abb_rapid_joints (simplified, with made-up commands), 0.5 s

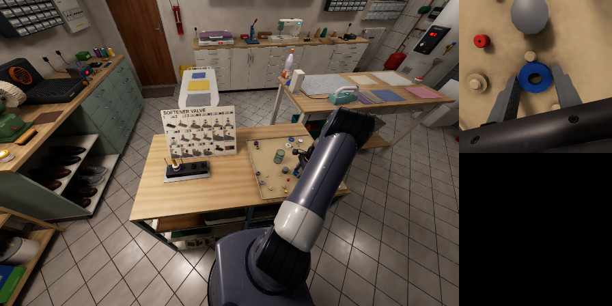R joints 43 60 74 10 52 -129, 450 -317 21, 2 17 -98, 98 -19 -1, 41. Torso joints 591. Base. Head -8 49. Camera 19 141 754, 65 -10 -75, -15 -99 0
MoveAbsJ [42.7,59.9,73.7,10.4,52.5,-128.8], v10, fine, tool0;
g_MoveTo 40.8;
Set_torso [591.0];
Set_base [0.0,0.0,0.0];
Set_head [-8.4,48.7];

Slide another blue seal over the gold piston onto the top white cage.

MoveAbsJ [42.3,57.1,74.6,9.7,54.0,-127.7], v30, fine, tool0;
g_MoveTo 28.0;
Set_head [-8.5,48.7];
